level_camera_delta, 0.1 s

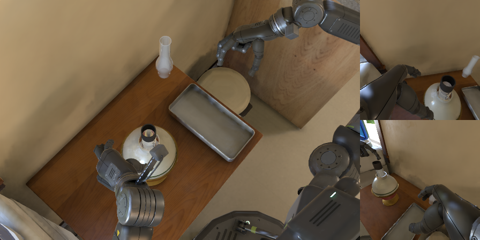R 204 898 517, -18 87 -47, -93 1 37, 70, tips 15 6 125, 24 90 126, 6 91 125, -10 40 66, -21 39 59. L -67 900 265, 24 88 42, 88 -1 -48, 96, tips 15 8 124, 23 -102 125, 6 -102 125, -10 -40 66, -21 -39 60. Camera 1933, 6 93 37, 100 -6 0

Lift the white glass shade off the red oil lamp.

R481501487482499508505t500496500i500501500m501501500r500500500l500500500 L502524494512503494500t500500500i500499500m500500500r500500499l500500499
